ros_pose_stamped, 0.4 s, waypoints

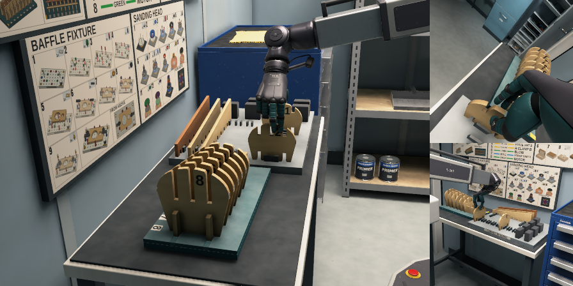R 648 60 123, 0 0 -100, 10 100 0, 20, tips 15 30 122, 23 65 123, 6 65 123, -9 31 78, -18 32 70. Base. Camera 625 1204 518, 16 -92 -36, -99 -15 -4
pose: {position: {x: 0.6480, y: 0.0604, z: 0.1232}, orientation: {x: -0.050, y: -0.999, z: 0.000, w: 0.002}}
gripper: {position: 0.0200}
thumb: {thumb_x: 0.0146, thumb_y: 0.0301, thumb_z: 0.1219}
index: {index_x: 0.0235, index_y: 0.0651, index_z: 0.1231}
middle: {middle_x: 0.0059, middle_y: 0.0651, middle_z: 0.1231}
ring: {ring_x: -0.0091, ring_y: 0.0313, ring_z: 0.0784}
little: {little_x: -0.0183, little_y: 0.0322, little_z: 0.0701}
base: {forward: 0.0000, left: 0.0000, turn_left: 0.000}

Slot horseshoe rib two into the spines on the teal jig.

pose: {position: {x: 0.6484, y: 0.0584, z: 0.1192}, orientation: {x: -0.054, y: -0.999, z: 0.003, w: -0.001}}
gripper: {position: 0.0201}
thumb: {thumb_x: 0.0147, thumb_y: 0.0299, thumb_z: 0.1220}
index: {index_x: 0.0233, index_y: 0.0640, index_z: 0.1229}
middle: {middle_x: 0.0059, middle_y: 0.0652, middle_z: 0.1231}
ring: {ring_x: -0.0087, ring_y: 0.0308, ring_z: 0.0770}
little: {little_x: -0.0176, little_y: 0.0318, little_z: 0.0702}
base: {forward: 0.0001, left: 0.0000, turn_left: 0.000}
